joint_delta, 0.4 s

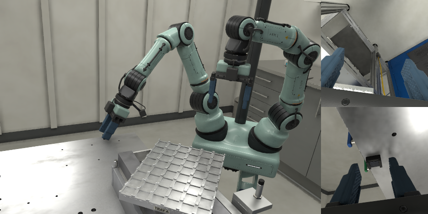R joints 35 0 10 112 -47 31 53, 330 -466 22, 32 -36 -87, 75 66 0, 47. L joints -53 23 -5 69 -18 97 46, 293 -50 216, 0 0 -100, 0 100 0, 94. Torso joints 280. Camera 1136 -3 503, -89 -28 -37, -33 94 7

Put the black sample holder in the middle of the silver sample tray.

R500500500500500500500453
